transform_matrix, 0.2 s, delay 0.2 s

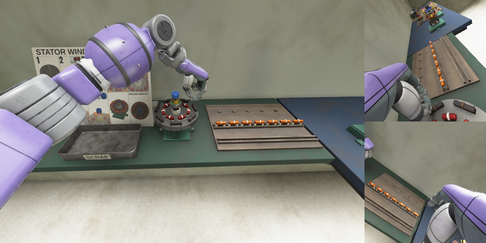R 391 -431 315, 0 0 -100, 100 0 0, 72, tips 15 -12 123, 15 106 124, 6 43 74, -10 40 66. L 620 -66 125, 0 0 -100, -21 98 0, 0, tips 16 -40 121, 19 -51 122, 6 -44 72, -10 -41 64. Base. Head -3 41. Camera 202 -4 384, 75 -3 -66, -4 -100 0
right matrix: 0.000 1.000 0.001 0.391 1.000 0.000 -0.002 -0.431 -0.002 0.001 -1.000 0.315; gripper: 0.072; thumb: 0.015 -0.012 0.123; index: 0.015 0.106 0.124; middle: 0.006 0.043 0.074; ring: -0.010 0.040 0.066
left matrix: -0.977 -0.214 0.002 0.620 -0.214 0.977 -0.002 -0.066 -0.002 -0.002 -1.000 0.125; gripper: 0.000; thumb: 0.016 -0.040 0.121; index: 0.019 -0.051 0.122; middle: 0.006 -0.044 0.072; ring: -0.010 -0.041 0.064
base: 0.000 0.000 0.000
head: -0.044 0.716

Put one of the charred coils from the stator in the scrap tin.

right matrix: 0.000 1.000 0.001 0.391 1.000 0.000 -0.001 -0.431 -0.001 0.001 -1.000 0.315; index: 0.016 0.106 0.124
left matrix: -0.976 -0.216 0.002 0.619 -0.216 0.976 0.000 -0.066 -0.002 0.000 -1.000 0.121; gripper: 0.006; thumb: 0.015 -0.032 0.124; index: 0.016 -0.062 0.126; middle: 0.006 -0.044 0.075; ring: -0.010 -0.040 0.067
